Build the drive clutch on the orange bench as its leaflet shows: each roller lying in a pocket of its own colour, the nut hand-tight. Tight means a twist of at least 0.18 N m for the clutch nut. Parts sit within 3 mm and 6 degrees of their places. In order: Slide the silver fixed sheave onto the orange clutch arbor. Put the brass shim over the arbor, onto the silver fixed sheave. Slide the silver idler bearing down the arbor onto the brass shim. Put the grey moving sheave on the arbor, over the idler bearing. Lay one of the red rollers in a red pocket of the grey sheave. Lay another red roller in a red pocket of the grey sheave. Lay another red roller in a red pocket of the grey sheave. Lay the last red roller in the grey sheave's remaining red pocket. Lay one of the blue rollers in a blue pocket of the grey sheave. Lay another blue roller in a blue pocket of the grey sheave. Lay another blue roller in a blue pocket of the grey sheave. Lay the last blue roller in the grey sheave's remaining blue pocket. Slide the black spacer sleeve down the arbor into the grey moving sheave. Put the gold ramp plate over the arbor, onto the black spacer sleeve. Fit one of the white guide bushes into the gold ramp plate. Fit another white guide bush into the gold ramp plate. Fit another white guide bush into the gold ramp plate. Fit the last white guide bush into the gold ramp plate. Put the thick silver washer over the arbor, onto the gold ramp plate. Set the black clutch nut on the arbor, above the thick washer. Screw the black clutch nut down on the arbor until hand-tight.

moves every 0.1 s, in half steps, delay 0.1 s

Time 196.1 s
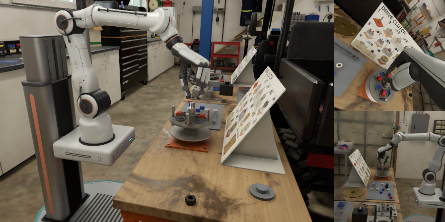C519 R523561480496599486597500475008t521546676i522587678m509563597r486557585l470556579e395498524

R500498500m500500503r500499504l500500502
Rm500500503r500501503l500499503
Rt500499500i500501500m499500503
R503498507504498500500t500497500i499503500m499500503r500501502
R512498521509492500500l500500501
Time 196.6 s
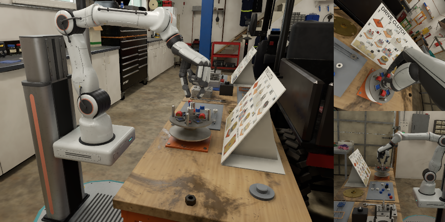C519 R523560480496599487597501476010t521545677i522588678m509563602r486557593l470555584e395498524

R524496537513486500500m500499502
R535496552521480502500
R539496561523476502500m500499501
R538498564526476503500
R531502567525478502500
